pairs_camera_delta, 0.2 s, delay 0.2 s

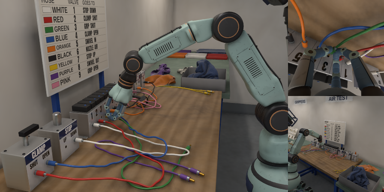R -128 85 1073, -36 85 40, -32 29 -90, 4, tips 0 -18 145, 4 4 146, -6 4 146. Base. Camera 461, -1 -95 -30

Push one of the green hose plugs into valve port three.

position x=-2 y=+1 z=+0 rotation rx=+0.0 ry=-0.1 rz=+0.3 grip=+11 thumb thumb_x=+0 thumb_y=+20 thumb_z=-10 index index_x=-24 index_y=-16 index_z=-20 middle middle_x=+25 middle_y=-15 middle_z=-21 | base forward=+0 left=+0 turn_left=+0.0
